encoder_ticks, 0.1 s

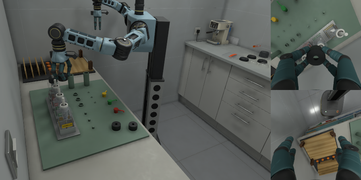R joints 154 85 -129 126 -71 107 133, 340 -331 348, 0 0 -100, 0 100 0, 112, tips 19 -66 131, 19 66 131, -19 66 131, -19 -66 131. L joints 75 65 -57 72 -102 106 75, 502 485 276, 0 0 -100, 32 95 0, 29, tips 19 22 130, 19 -23 130, -19 -23 131, -19 23 131. Torso joints 800. Base. Camera 299 1469 736, -15 -86 -48, -99 14 6
3803,3014,576,3487,1240,3262,3556,112,19,-66,131,19,66,131,-19,66,131,-19,-66,131,2898,2789,1404,2870,883,3259,2901,29,19,22,130,19,-23,130,-19,-23,131,-19,23,131,800,0,0,2048

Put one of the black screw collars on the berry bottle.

3803,3014,576,3487,1241,3262,3555,112,19,-66,131,19,66,131,-19,66,131,-19,-66,131,2914,2707,1409,2836,852,3272,3235,14,19,15,128,19,-11,127,-19,-11,128,-19,10,127,800,0,0,2048
